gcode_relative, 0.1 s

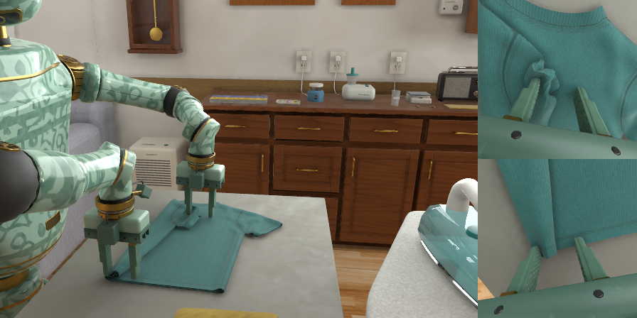R 368 -137 25, 0 -1 -100, 100 -9 0, 46. L 465 143 24, -4 0 -100, 100 -7 -4, 46. Base. Camera 675 -825 487, -11 94 -31, 99 12 0

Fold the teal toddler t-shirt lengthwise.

T1 G91 G1 X1.8 Y-0.7 Z6.2
T2 G91 G1 X1.0 Y-0.5 Z6.2 A0.1 B-0.5 C0.0 S46.3
